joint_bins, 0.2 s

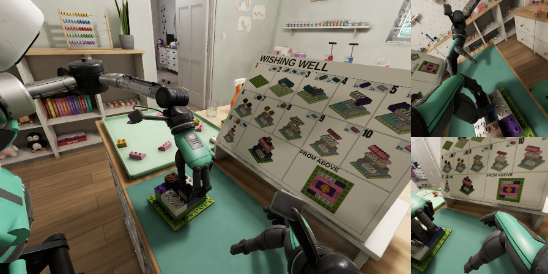R joints 92 108 -85 125 -52 33 -172, 462 -292 64, 0 70 -72, 100 0 0, 96, tips 15 -12 123, 21 106 124, 4 106 125, -13 107 122, -28 104 102. L joints 115 21 -93 101 110 -53 -14, 434 -125 68, -11 0 -99, 2 100 -1, 26, tips 15 -26 124, 23 -67 125, 6 -67 125, -10 -43 56, -22 -42 51. Torso joints 105. Camera 222 -382 393, 63 62 -48, 72 -70 4

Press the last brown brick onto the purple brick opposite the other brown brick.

128 128 128 128 128 128 128 255 128 128 128 128 128 128 128 128 128 128 128 128 128 128 128 127 128 127 128 127 129 128 29 128 128 128 128 128 128 128 128 128 128 128 128 128 128 128 128
